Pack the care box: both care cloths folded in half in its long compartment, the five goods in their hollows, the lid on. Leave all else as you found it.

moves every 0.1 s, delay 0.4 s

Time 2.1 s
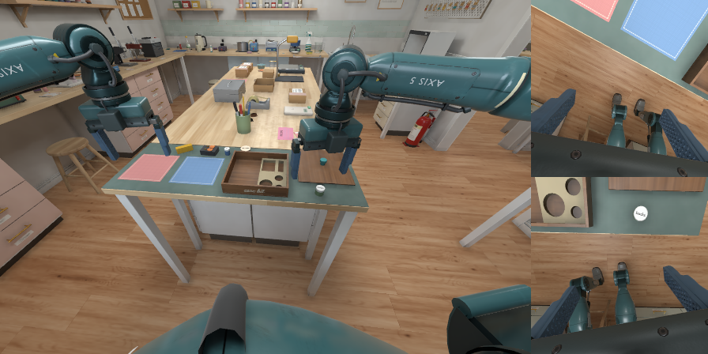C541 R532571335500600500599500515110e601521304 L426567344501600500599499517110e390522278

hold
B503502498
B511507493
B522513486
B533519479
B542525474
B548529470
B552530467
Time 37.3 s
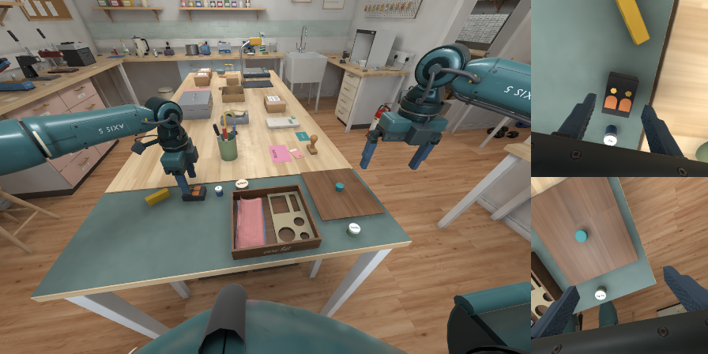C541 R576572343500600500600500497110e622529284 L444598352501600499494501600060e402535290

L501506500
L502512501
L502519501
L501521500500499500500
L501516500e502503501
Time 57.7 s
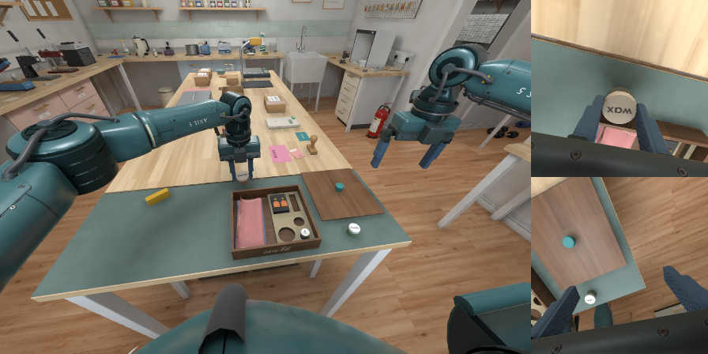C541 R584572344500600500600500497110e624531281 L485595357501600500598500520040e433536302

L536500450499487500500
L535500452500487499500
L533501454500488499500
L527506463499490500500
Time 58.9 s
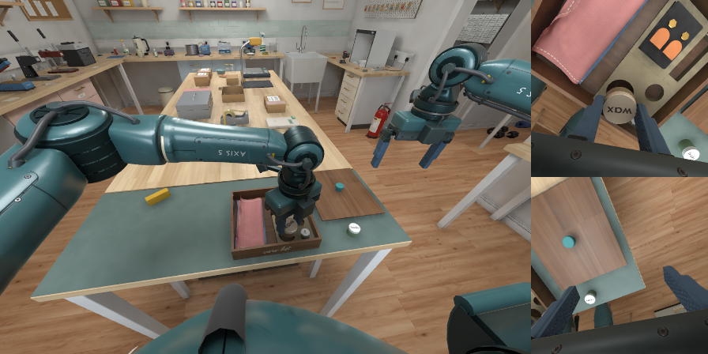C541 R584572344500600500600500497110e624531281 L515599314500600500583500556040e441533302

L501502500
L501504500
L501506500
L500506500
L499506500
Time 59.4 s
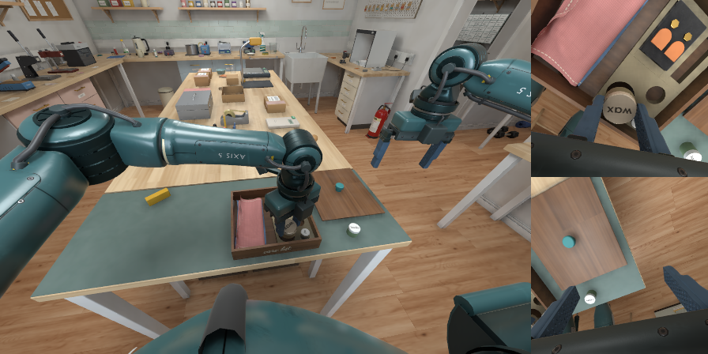C541 R584572344500600500600500497110e624531281 L515600315500600500583500556040e441533302

L498505501
L498505502
L499505501
L500504500
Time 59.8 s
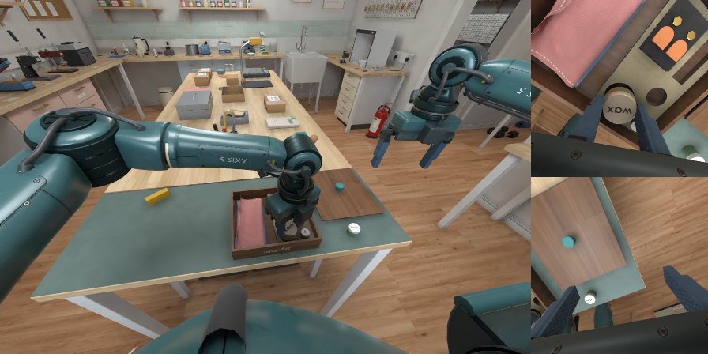C541 R584572344500600500600500497110e624531281 L515602315500600500583500556040e442534303

L500502500
hold
hold
L500502500
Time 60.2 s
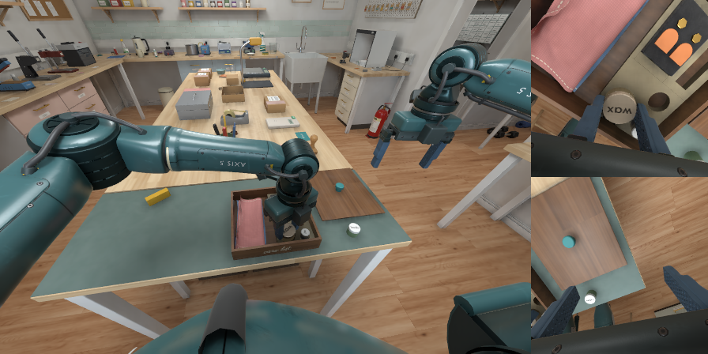C541 R584572344500600500600500497110e624531281 L515604315500600500583500556040e441536303

L501504500
L501504500
L500504500
hold
L500501500500500500510
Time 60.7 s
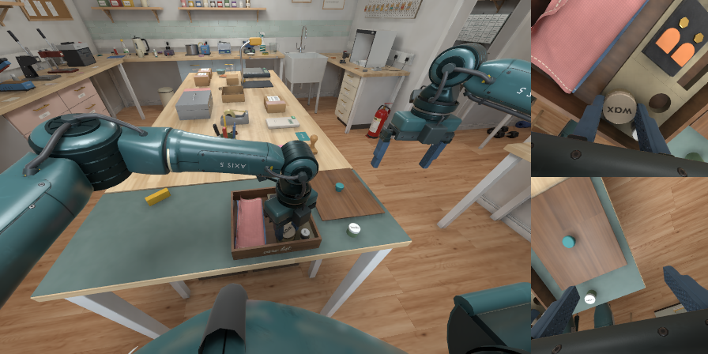C541 R584572344500600500600500497110e624531281 L515605315500600500583500556040e442536303

L500501500500500500508
hold
hold
hold
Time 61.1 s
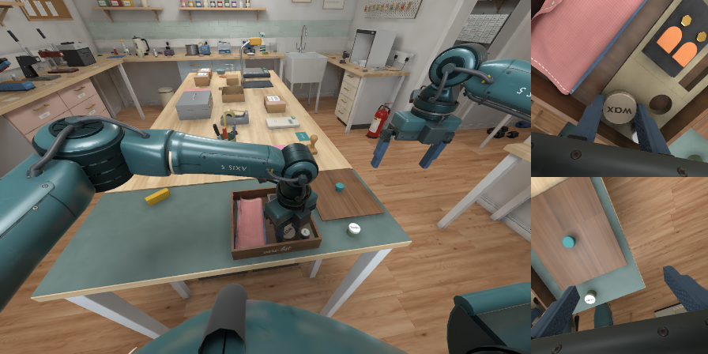C541 R584572344500600500600500497110e624531281 L515606315500600500583500556043e442537303

hold
L500493500
L499486500
L497477501
L493470502500499500500
L480475506
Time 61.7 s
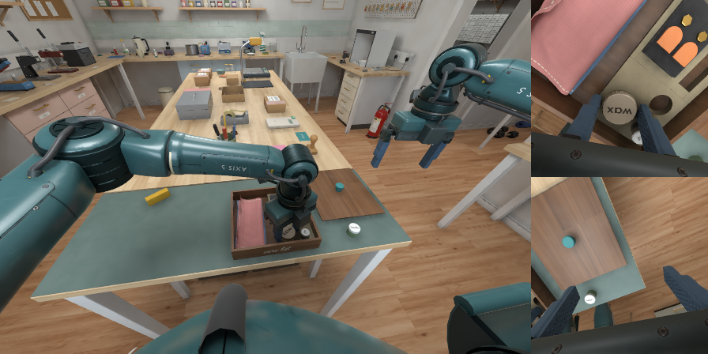C541 R584572344500600500600500497110e624531281 L515605315500600500583500556048e442536303

L466484511500498500532
L453492516499497500500
L446498518499497500500
L443501518500497500500
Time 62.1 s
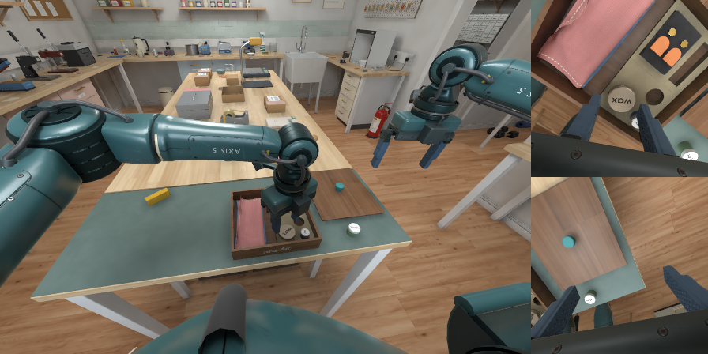C541 R584572344500600500600500497110e624531281 L508594317500600500582500557048e437531302

L442501518500497500500
L442500519500497500500e460499482
L443501519500497501500
L443500519500497501500
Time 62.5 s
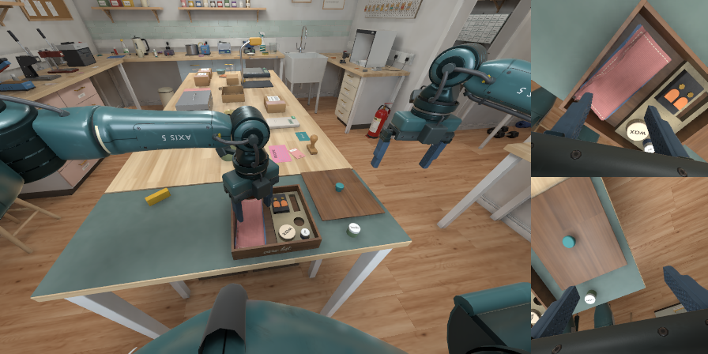C541 R584572344500600500600500497110e624531281 L488593324501600500580499560078e417530297

L443501518499497500500
L443501518499496500500
L443501519500496500500
L444501519500497500500
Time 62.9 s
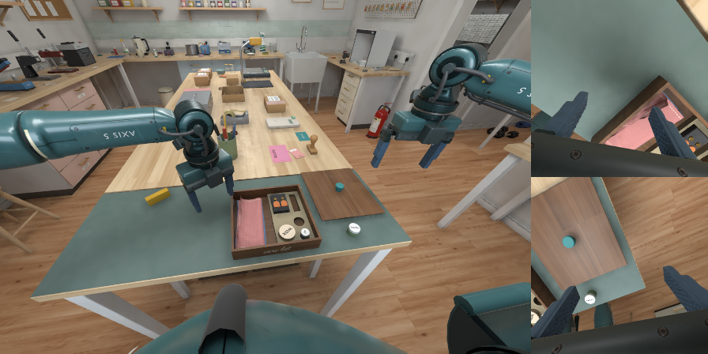C541 R584572344500600500600500497110e624531281 L462593332501600500577500564080e400531289

L446502518500497501500
L452506516e491501491
L459510513500499500500
L472510509500499500500
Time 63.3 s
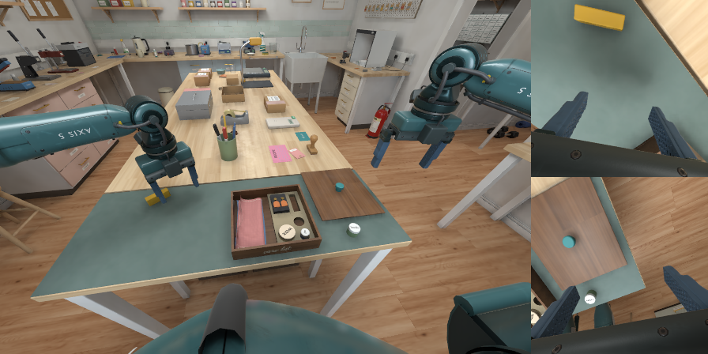C541 R584572344500600500600500497110e624531281 L437593341502600499573499568080e390533281

L484509505
L494505502
L499501501
L500500500
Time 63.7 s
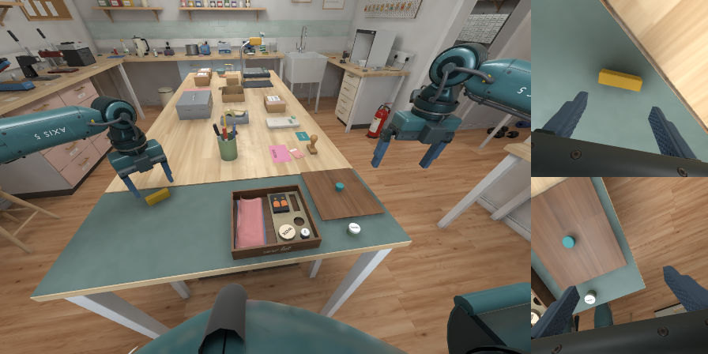C541 R584571344500600500600500497110e624531281 L419597346501600499572500570080e387535278

hold
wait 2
L501504503
L501509505
L501516504
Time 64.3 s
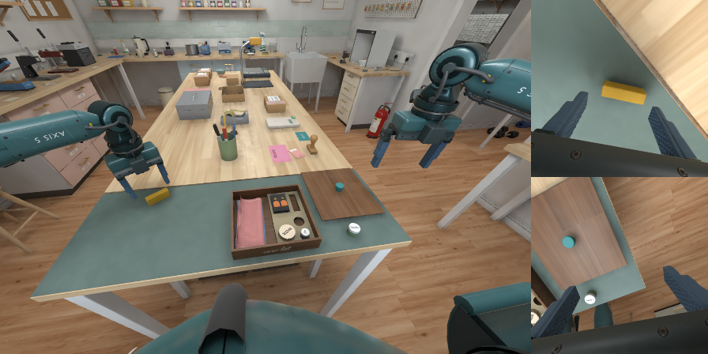C541 R584571344500600500600500497110e624531281 L417598347501600499572500570080e387535278

L500520502
L500517501
L500512501
L500506501
hold
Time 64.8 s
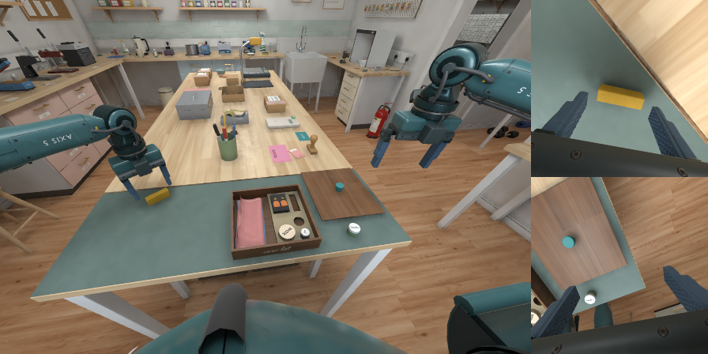C541 R584571344500600500600500497110e624531281 L417603348501600499572500570080e389538280

hold
L500500499500499500460
L500500500500499500460
L500500500500500500460
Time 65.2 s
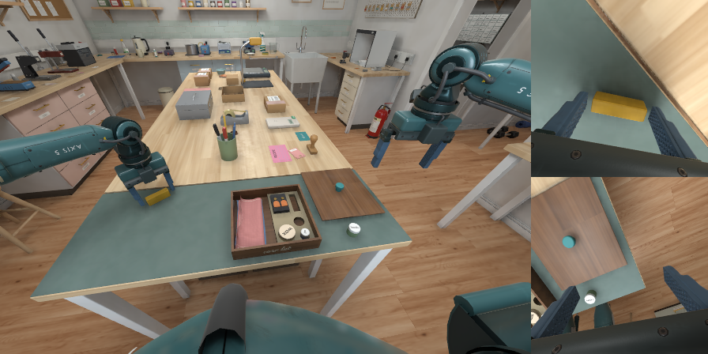C541 R584571344500600500600500497110e624531281 L417608349501600499572500570080e389540280

L500500500500501500460
L500500500500500500490
L500500500500500500490
L500500500500500500490
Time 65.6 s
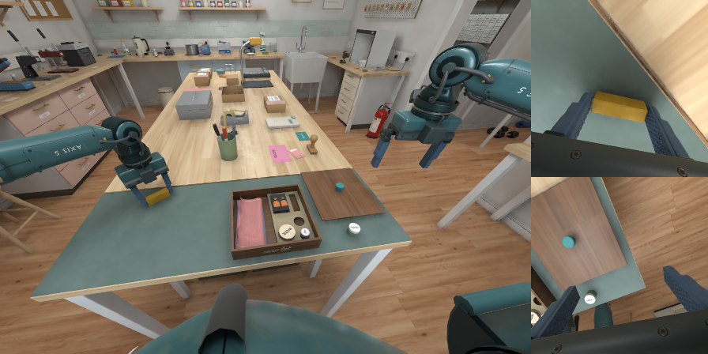C541 R584571344500600500600500497110e624531281 L417608349501600499571500570065e389540280

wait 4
L500492500
L501483500
L505473500500499500500
L511468499500497500500
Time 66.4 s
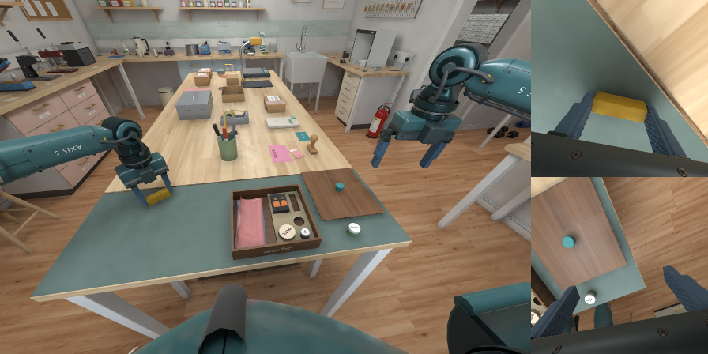C541 R584571344500600500600500497110e624531281 L417608349501600499571500570065e389540280

L527474498500493500500
L542484497500489500500
L554492497500486501500e520491516
L561497497500485500500e526492520
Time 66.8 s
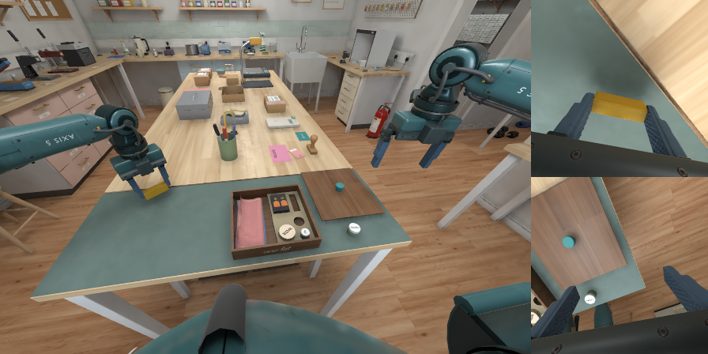C541 R584571344500600500600500497110e624531281 L420597348501600499570500572065e389535280

L564499497500484500500
L564500496500483500500
L564500496500483499500
L564499496501484499500
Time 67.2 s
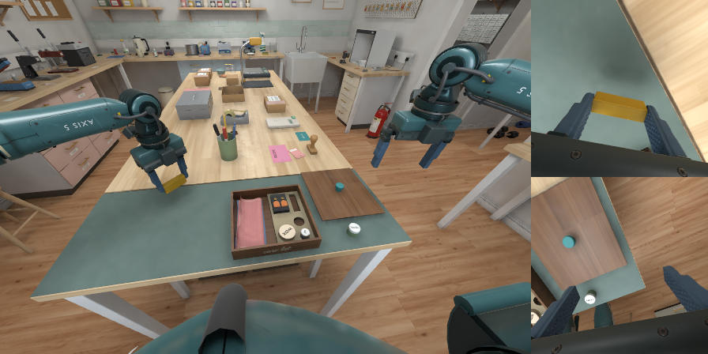C541 R584572344500600500600500497110e624531281 L442593347500600499554500584065e397532287

L563499496501484500500
L563500497500483500500
L564500497500483499500
L564499496501483499500
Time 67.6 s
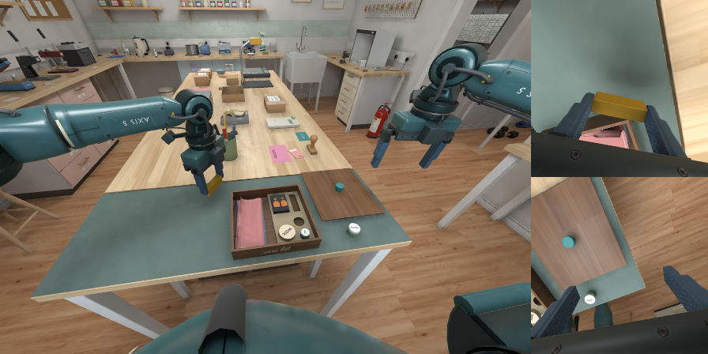C541 R584572344500600500600500497110e624531281 L474592345500600499529500596065e414531296

L563499496501484500500
L560501496500485500500
L550506497500487500500
L537511498501490500500
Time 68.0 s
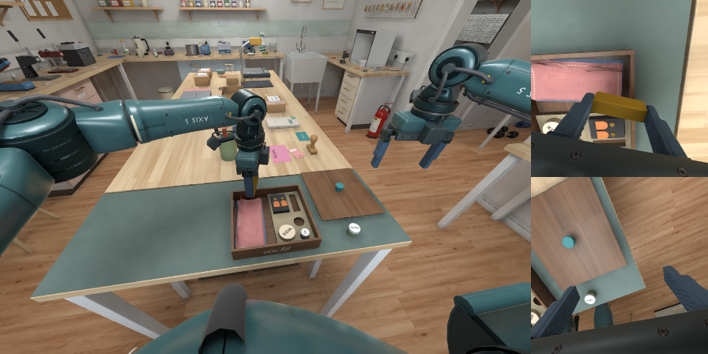C541 R584572344500600500600500497110e624531281 L499592344501600499506501600065e437531302

L520514499501494499500
L506515499
L499511500
L498506500
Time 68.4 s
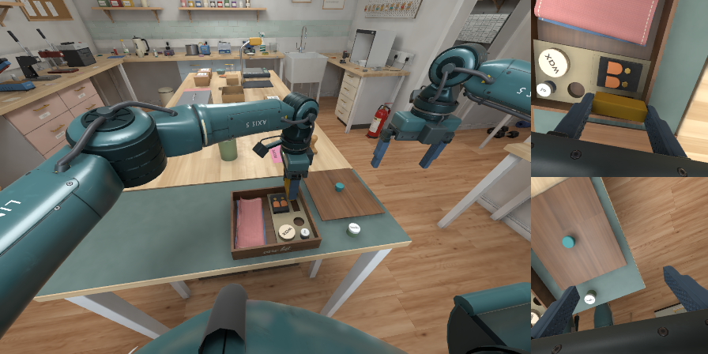C541 R584572344500600500600500497110e624531281 L523595342500600499485501599065e459534301

hold
hold
hold
L501502500
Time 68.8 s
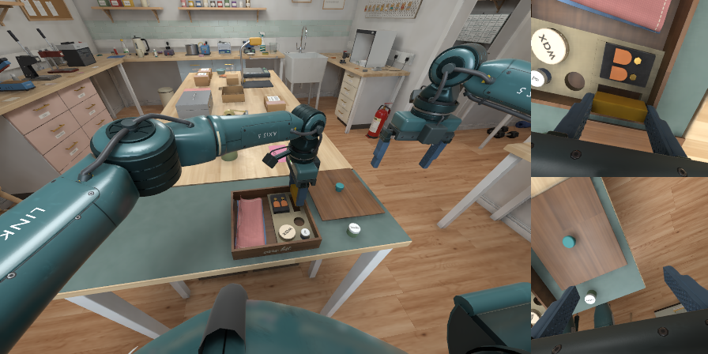C541 R584572344500600500600500497110e624531281 L523599342501600499484501599065e460537301

L502504499
L501506499
L500507500
L499507500
L499505501
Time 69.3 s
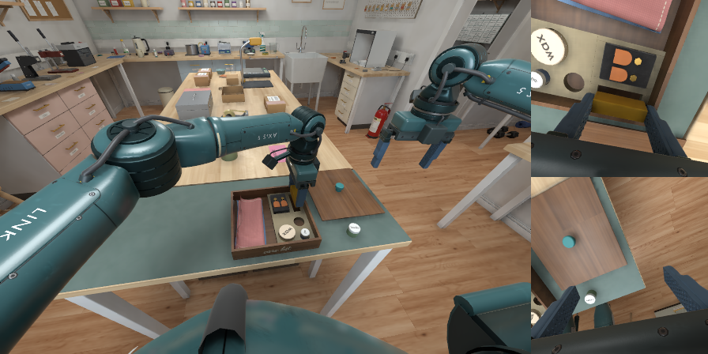C541 R584572344500600500600500497110e624531281 L523600342501600499484501599065e460537301

L498504501
L498505500
L499505499
hold
